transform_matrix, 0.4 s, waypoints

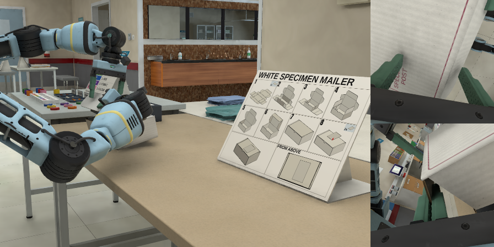R 543 -51 142, -12 99 -12, 68 0 -73, 2. L 601 57 163, -19 0 -98, -98 0 19, 92. Base. Camera 3 -1356 331, 54 82 -17, 83 -55 0
right matrix: 0.722 0.681 -0.124 0.543 0.172 -0.003 0.985 -0.051 0.670 -0.733 -0.119 0.142; gripper: 0.002
left matrix: -0.002 -0.982 -0.190 0.601 -1.000 0.001 0.004 0.057 -0.003 0.190 -0.982 0.163; gripper: 0.092
base: 0.000 0.000 0.000

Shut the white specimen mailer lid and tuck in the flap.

right matrix: 0.718 0.685 -0.122 0.543 0.170 -0.002 0.985 -0.051 0.675 -0.729 -0.118 0.142; gripper: 0.000
left matrix: -0.001 -0.984 -0.179 0.593 -1.000 0.001 0.000 0.057 0.000 0.179 -0.984 0.152
